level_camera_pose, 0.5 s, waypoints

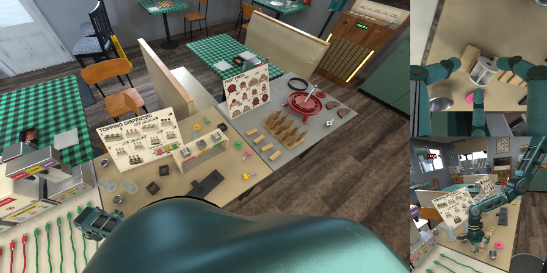R -418 876 82, 27 95 16, 81 -31 50, 60, tips 0 -38 153, 34 19 152, -33 19 152. Base. Head -25 55. Camera 923, 0 82 57, 100 0 0
R396719270527595516581469550060t500500500i500500500m500500500 B500500500 E500500

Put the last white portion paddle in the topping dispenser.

R396721270527595516581469550054t500506500i496497500m505497500
